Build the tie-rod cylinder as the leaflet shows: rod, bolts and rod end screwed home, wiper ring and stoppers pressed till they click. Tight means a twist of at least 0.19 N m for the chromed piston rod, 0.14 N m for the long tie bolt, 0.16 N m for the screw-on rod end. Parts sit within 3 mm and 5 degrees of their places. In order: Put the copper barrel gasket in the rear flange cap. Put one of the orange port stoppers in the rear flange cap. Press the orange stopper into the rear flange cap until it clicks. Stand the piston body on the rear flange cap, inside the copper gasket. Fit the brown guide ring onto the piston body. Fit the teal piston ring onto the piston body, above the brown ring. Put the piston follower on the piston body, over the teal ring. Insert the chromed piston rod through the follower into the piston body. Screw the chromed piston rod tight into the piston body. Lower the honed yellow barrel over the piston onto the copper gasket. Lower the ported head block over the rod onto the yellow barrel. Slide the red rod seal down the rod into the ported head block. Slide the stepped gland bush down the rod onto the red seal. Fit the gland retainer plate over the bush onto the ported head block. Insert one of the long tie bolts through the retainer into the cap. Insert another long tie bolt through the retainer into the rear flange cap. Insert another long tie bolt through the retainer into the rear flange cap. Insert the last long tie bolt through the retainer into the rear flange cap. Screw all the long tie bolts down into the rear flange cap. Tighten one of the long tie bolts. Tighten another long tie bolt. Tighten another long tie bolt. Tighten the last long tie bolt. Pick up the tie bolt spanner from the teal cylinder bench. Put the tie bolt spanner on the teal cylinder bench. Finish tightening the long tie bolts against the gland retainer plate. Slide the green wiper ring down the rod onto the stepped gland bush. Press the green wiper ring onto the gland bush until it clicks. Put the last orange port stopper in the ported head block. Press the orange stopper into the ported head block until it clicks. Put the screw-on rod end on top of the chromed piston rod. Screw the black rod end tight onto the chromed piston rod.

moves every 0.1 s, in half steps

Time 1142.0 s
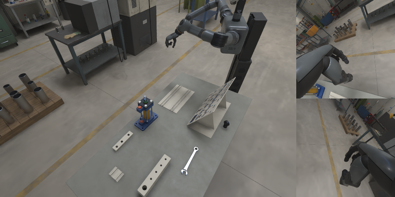C545 R583728758500600500401500488014t517526608i526567609m506544575r487541567e680637738 L538682592500600500600500492020t517479624i526429625m506456575r487460567e608632510

B501499517
B501499518
B500499518
B500499518
B500499516
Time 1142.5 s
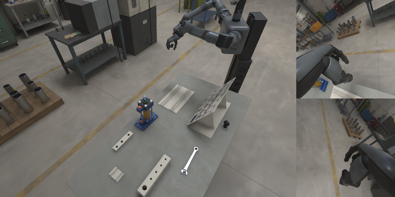C545 R573728750500600500402500482014t517526608i526567609m506544575r487541567e671637737 L539682582500600500600500499020t517479624i526429625m506456575r487460567e615632505

B500499516
B500499516
B500499515
B500499514
B501499513
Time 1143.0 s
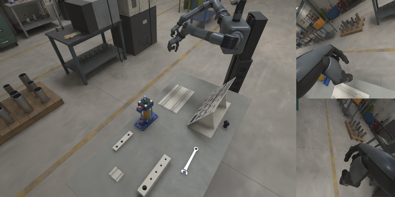C545 R565728743500600500403500476014t517526608i526567609m506544575r487541567e664637736 L541682573500600500600500505020t517479624i526429625m506456575r487460567e621632501

B501499512
B500499512
B500499511
B500499508
B500499507
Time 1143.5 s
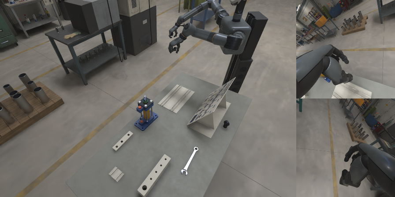C545 R560728739500600500404500472014t517526608i526567609m506544575r487541567e659637735 L542682568500600500600500508020t517479624i526429625m506456575r487460567e626632498

B500499506
B500499504
hold
B500499502
hold
B500500496
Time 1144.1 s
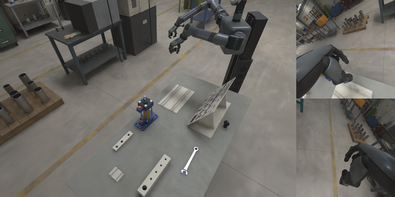C545 R558728737500600500404500471014t517526608i526567609m506544575r487541567e657637735 L543682566500600500600500510020t517479624i526429625m506456575r487460567e627632497

B500500486
B501500481
hold
hold
hold
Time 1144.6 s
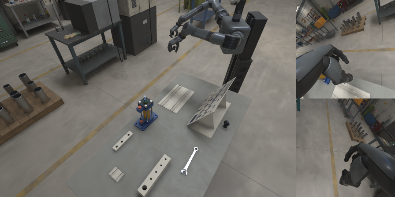C545 R562729742500600500403500474014t517526608i526567609m506544575r487541567e661637736 L541682571500600500600500506020t517479624i526429625m506456575r487460567e623632500

hold
hold
hold
hold
hold
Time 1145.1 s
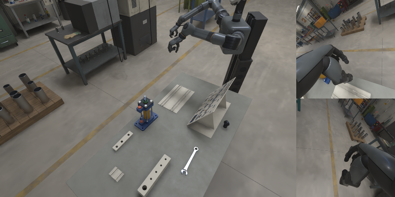C545 R562728741500600500403500474014t517526608i526567609m506544575r487541567e661637735 L541682571500600500600500507020t517479624i526429625m506456575r487460567e623632499

hold
hold
hold
hold
hold
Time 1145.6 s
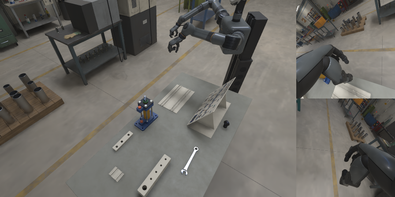C545 R562728741500600500403500474014t517526608i526567609m506544575r487541567e661637735 L541682571500600500600500506020t517479624i526429625m506456575r487460567e623632499

hold
B500500501
B498500506
B495500517
B491500531
R501496496 L503498495 B487499543
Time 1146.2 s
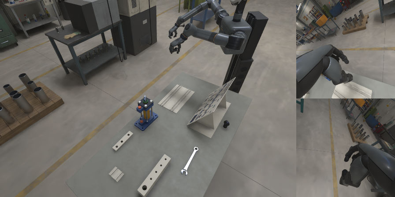C545 R559729737500600500404500471014t517526608i526567609m506544575r487541567e657637734 L544682566500600500600500510020t517479624i526429625m506456575r487460567e631632496

R501496494 B484499552
B481499559
R500500500 L504500497 B479499563
B478499569
R500500500 B478499572
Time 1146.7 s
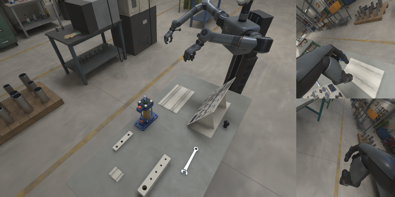C545 R542729700500600500415500447014t517526608i526567609m506544575r487541567e638637723 L572682531500600500594500535020t517479624i526429625m506456575r487460567e671632486

B478499573
B478499571
B480499566
B483499558
R501500504 B486499550
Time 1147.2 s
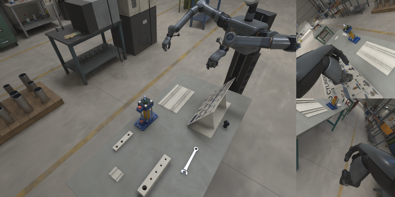C545 R536728660500600500431500427014t517526608i526567609m506544575r487541567e622637708 L608682504500600500582500558020t517479624i526429625m506456575r487460567e714632487

L496500503 B489499540
R498502502 B492499528
L496500501 B496500515
R499500504 L496500503
hold
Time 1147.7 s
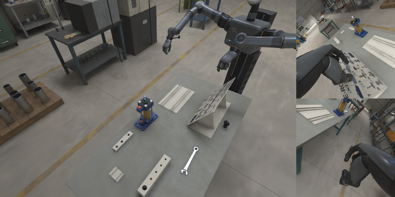C545 R536728647500600500438500422014t517526608i526567609m506544575r487541567e618637702 L621682498500600500576500565020t517479624i526429625m506456575r487460567e728632489

hold
hold
hold
hold
hold
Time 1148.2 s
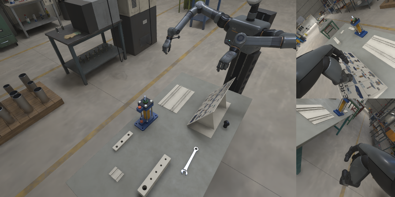C545 R535728647500600500438500422014t517526608i526567609m506544575r487541567e618637702 L620682498500600500576500565020t517479624i526429625m506456575r487460567e728632489

L498500500
hold
hold
L505500483t500502499i500498500
L510500459502500502500
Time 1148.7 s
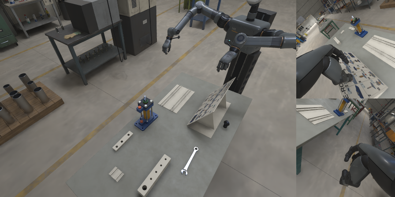C545 R535728647500600500438500422014t517526608i526567609m506544575r487541567e618637702 L621682497500600500576500565020t517479624i526429625m506456575r487460567e729632489

L515500432503502504500t500502500
L519500411503502506500
L523502400505502505500
L525502397505504505500
L523500398503502506500
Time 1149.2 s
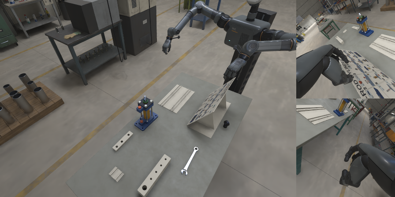C545 R535728647500600500438500422014t517526608i526567609m506544575r487541567e618637702 L626682473496600504578500563023t516481624i526427625m506456575r487460567e739634490

L521500398503502506500
L521504398503502506500
L521508400503502506500e500500500
L520516402503502504500
L516530405503502504500
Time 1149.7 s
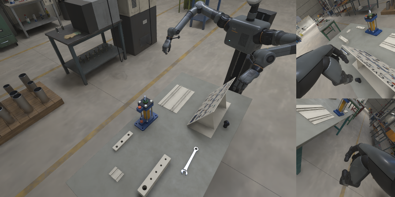C545 R535728647500600500438500422014t517526608i526567609m506544575r487541567e618637702 L632684446492599508579502561023t516481624i526427625m506456575r487460567e740635490

L510552417503502504500
L504568428503500504500
L498584447501500504500
L494594467
L488600482
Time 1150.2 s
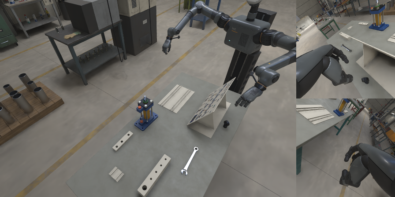C545 R535728647500600500438500422014t517526608i526567609m506544575r487541567e618637702 L632704429489599511580502560023t516481624i526427625m506456575r487460567e732642487

L484600493500500500500e466532492
L485588499e469524496
L490568500
L494542501
hold
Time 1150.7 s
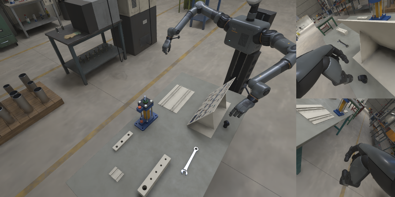C545 R535728647500600500438500422014t517526608i526567609m506544575r487541567e618637702 L629724428489599511580502560023t516481624i526427625m506456575r487460567e724649485

L502502500
hold
hold
L498506502
L499518504500502500500
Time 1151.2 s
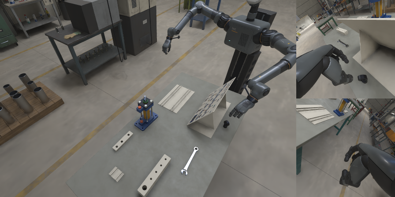C545 R535728647500600500438500422014t517526608i526567609m506544575r487541567e618637702 L629725427489599511580502560023t516481624i526427625m506456575r487460567e724649485

L497534507
L496546509500502500500
L496556511500502500500
L496556509500502500500
L496550509500502500500
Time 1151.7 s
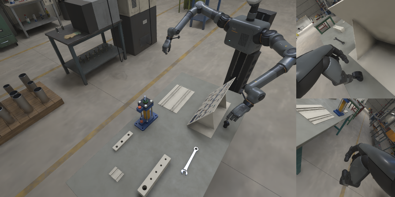C545 R535728647500600500438500422014t517526608i526567609m506544575r487541567e618637702 L628738430489599511581502559023t516481624i526427625m506456575r487460567e721655485

L498542509498502500500
L499538506
L498536502
L498536500
L498532500e486512503
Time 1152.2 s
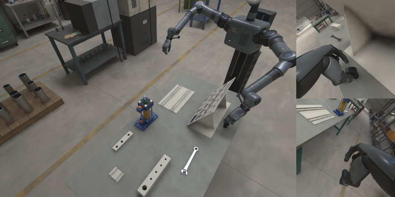C545 R535728647500600500438500422014t517526608i526567609m506544575r487541567e618637702 L628748431490599511582502558023t516481624i526427625m506456575r487460567e718660485

L498524500e488508502
L500516500e492508502
L502508500
hold
hold
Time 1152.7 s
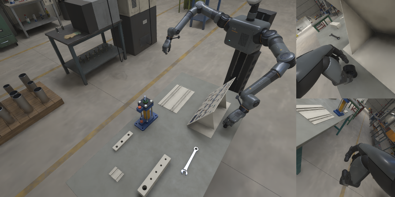C545 R535728647500600500438500422014t517526608i526567609m506544575r487541567e618637702 L628752431489599510581503558023t516481624i526427625m506456575r487460567e716662486

hold
Lt501495500i500503500
Lt500493500i499505500
L498500500
Lt500495500i500505500
L500500500t500495500i499505500
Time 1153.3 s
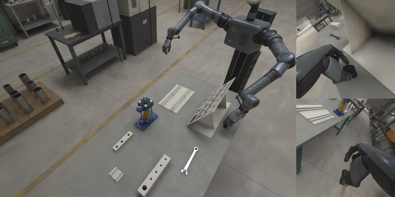C545 R535728647500600500438500422014t517526608i526567609m506544575r487541567e618637702 L627752431489599510581503558013t517474624i525432625m506456575r487460567e716662486

Li499505500
Lt500495500i500505500
Lt500495500i499505500
Lt500495500i499505500
Lt500500499i499505500
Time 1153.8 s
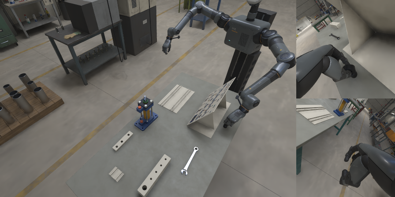C545 R535728647500600500438500422014t517526608i526567609m506544575r487541567e618637702 L627752431489599510581503558003t517468624i525440625m506456575r487460567e716662486

Lt500498499i500502499
Lt501490497i499508497m500500498r500500499
Lt502482494i499513494m500500497r500500497
Lt503479493i499518493
Li498518492m500500497r500500497
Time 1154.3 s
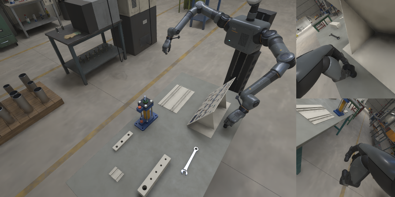C545 R535728647500600500438500422014t517526608i526567609m506544575r487541567e618637702 L627753431489599511581503558000t515465623i524442624m506456573r487460565e716662486

Lm500500497r500500497
L500498500t503488496m500500497r500500497
Li499512495m500500497r500500497
Lm500500497r500500497
L500498500t504487495m500500497
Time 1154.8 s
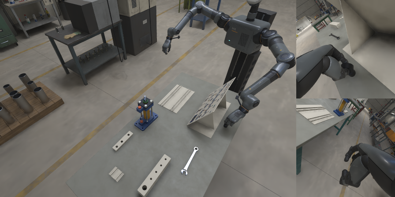C545 R535728647500600500438500422014t517526608i526567609m506544575r487541567e618637702 L627753431489599510581503558000t515459621i524448623m506456568r487460560e716662486

Li499513494m500500497r500499497
Lt503493498i499507497m500500497
Lt503498500i500503499m500500497
Lm500499498r500499499
hold
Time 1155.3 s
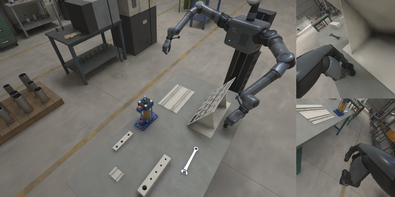C545 R535728647500600500438500422014t517526608i526567609m506544575r487541567e618637702 L627753431489599510581503558000t517461622i524447623m506455563r487458557e716662486

Lt502496499r500499499
hold
L500496500
hold
L500496500
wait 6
Lt501495499i500503499
hold
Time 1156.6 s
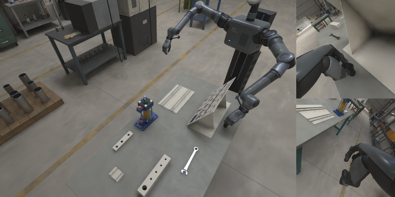C545 R535728647500600500438500422014t517526608i526567609m506544575r487541567e618637702 L627752431489599510581503558000t517461623i524446623m506455563r486458556e716662486

hold
L500494500
L500488500
L502480500
L502476500
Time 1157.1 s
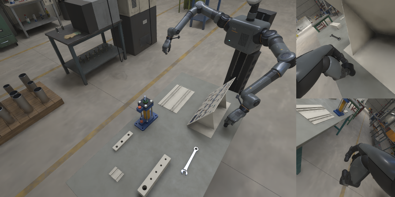C545 R535728647500600500438500422014t517526608i526567609m506544575r487541567e618637702 L627750431489599510581503558000t517461623i524446624m506455563r486458556e717661486

L502472500t501494498i500506498
L504470499t501492497i500508497
L502474500t501490496i499510496
L502478500t502489496i499511495
L502486500t502488495i499513494
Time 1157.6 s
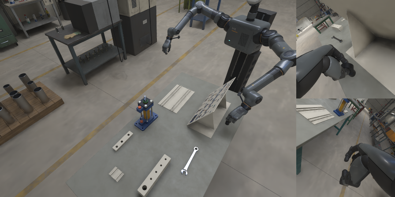C545 R535728647500600500438500422014t517526608i526567609m506544575r487541567e618637702 L628744431489599510581503558000t516459622i524447623m506455563r486458556e719658485

Lt503487495i499513494
L500500502502502500500i499514494
hold
L500498500500500500500
hold
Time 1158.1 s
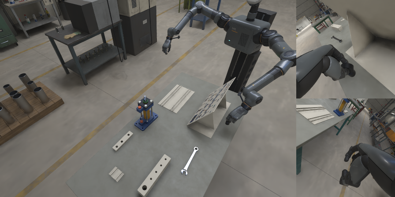C545 R535728647500600500438500422014t517526608i526567609m506544575r487541567e618637702 L628744431490599511582502558000t515459622i524448623m506455563r486458556e719658485

hold
R508490478497500493500 L504478499
R515478450491500485500 L506456497
R521468429488500480500 L507432495
R524462416487502476500 L509420494e523460502
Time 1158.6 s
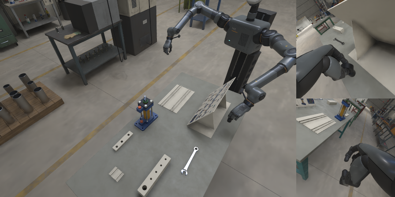C545 R538724638510599494438502422014t517526608i526567609m506544575r487541567e616636700 L629735430489599511582502558000t515459622i524448623m506455563r486458556e723654485

R527460409484502472500 L509410494
R527462407484500472500 L509406494t504486495
R527462407484500472500e470492463 L507404495500500500500
R527462409484500472500e472492461 L506404497500500502500
R527462409484502472500e472496461 L506404497
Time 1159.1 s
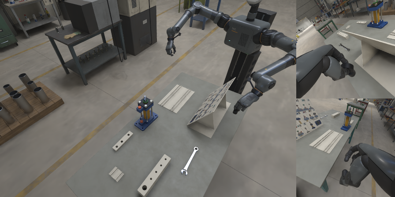C545 R548713609537591480439508421014t517526608i526567609m506544575r487541567e609635691 L631708428489599510582503558000t515459622i524448623m506455563r486458556e729644486

R527462409484502472500e474498460 L506404497
R527462409484500472500e474504460 L504404499500500500500
R527464409484500472500e475516464 L501406504
R527464409484502472500e476528470 L500408518498502502500
R527464409483502475500e476536472 L495414536498506502500
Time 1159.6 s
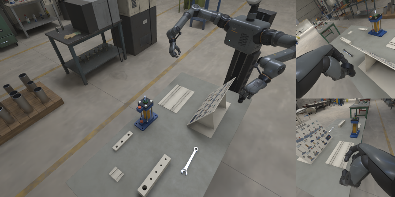C545 R556702583559574468441513421014t517526608i526567609m506544575r487541567e602638680 L631683430487599510582505557000t515459622i524448623m506455563r486458556e733638488

R527464409483502475500e475542468 L490430555500508500500
R529464409484502472500e477544466 L485450572500508500500
R529464409484502472500e476550462 L480472583500510500500
R526466411485502474500e483552463 L479488590500512500500
R522474426486500478500e485546462 L479496592500512500500
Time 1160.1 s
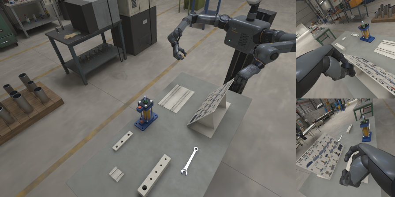C545 R565691559574553459444516419014t517526608i526567609m506544575r487541567e596650670 L626674451488599510587505549000t515459622i524448623m506455563r486458556e737634490

R516480448489500484500e490532471 L479498592502512500500t505486495
R511488473e495518487 L477498592502512500500
R505496493498502498500 L477496592500512500500
L480496594500512500500
R500500502 L480498594500512500500
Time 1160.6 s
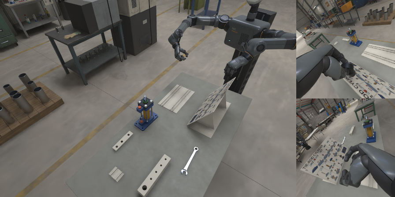C545 R566689553577547456444516419014t517526608i526567609m506544575r487541567e595655666 L621674474490599511592505540000t515459622i524448623m506455563r486458556e738633490

L479498592502512500500
L479500590502510500500
L477500592500510500500e480490500
L478498594500512502500
L480496594502512502500
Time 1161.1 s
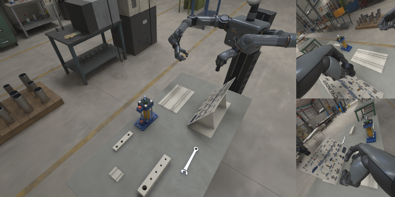C545 R566689553577547456444516419014t517526608i526567609m506544575r487541567e595655666 L614674501491599513596505529000t515459622i524448623m506455563r486458556e733631490

L479498592502512500500
L479498590500512500500
L479500590500512500500
L480498585500512500500e458492502
L482498577500510500500e460490504
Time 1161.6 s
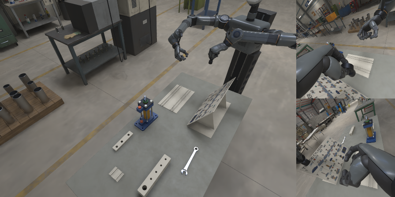C545 R566689553577547456444516419014t517526608i526567609m506544575r487541567e595655666 L608674525493599513598505518000t515459622i524448623m506455563r486458556e722630490

L488498562500506502500e466494505
L492498542502504502500e476498505
L496498521
L499498506500502500500
hold
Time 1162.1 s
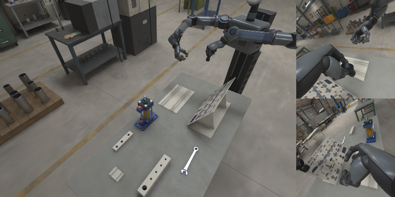C545 R566689553577547456444516419014t517526608i526567609m506544575r487541567e595655666 L606674533493599514599505516000t515459622i524448623m506455563r486458556e716630490

Lt506486494
hold
hold
L502500500
hold
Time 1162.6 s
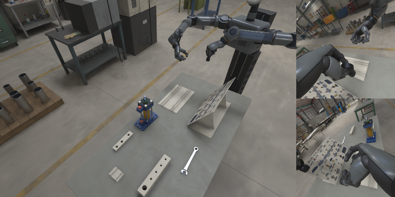C545 R566689553577547456444516419014t517526608i526567609m506544575r487541567e595655666 L606674533493599514599505515000t516459622i524448623m506455563r486458556e717630490

L500500500
hold
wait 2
B500500498
B500500492
B500500483
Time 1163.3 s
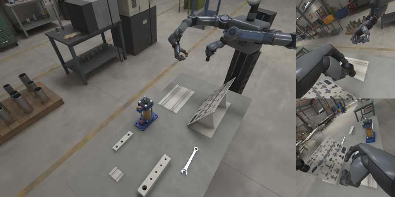C545 R566689555576547455443516419014t517526608i526567609m506544575r487541567e595655667 L605674534493599514599505514000t516459622i524448623m506455563r486458556e716630490

B500500473
R499500504 B500500465
R499500506 L499498504 B500500457
R499498504 B500500450
B500500444
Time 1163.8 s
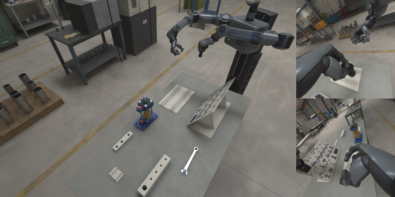C545 R558689579568547444431516429014t517526608i526567609m506544575r487541567e604655683 L593674552495599515600505499000t516459622i524448623m506455563r486458556e698630491

L500498502 B500500438
R500500502 B500500432
R501500504 B500500427
B500500423
B500500420
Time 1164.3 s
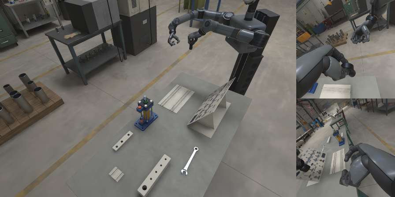C545 R554689622551547428415516450014t517526608i526567609m506544575r487541567e625655710 L580674587499599516596505472000t516459622i524448623m506455563r486458556e666630500

B500500419
B500500418
B500500417
L502498502 B500500418
B500500420
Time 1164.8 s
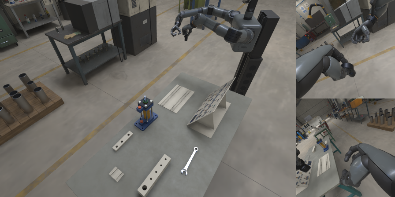C545 R563689671527547416404516478014t517526608i526567609m506544575r487541567e658655732 L578674629504599515583505444000t516459622i524448623m506455563r486458556e633630520

B500500424
B500500428
B500500432
B500500437
L500496498 B500500443
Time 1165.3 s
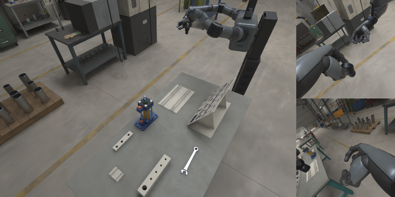C545 R583689708504547412401516504014t517526608i526567609m506544575r487541567e691655743 L586674664508599514566505425000t516459622i524448623m506455563r486458556e610630545

B500500451
R499500496 L499498496 B500500458
B500500466
B500500474
B500500483
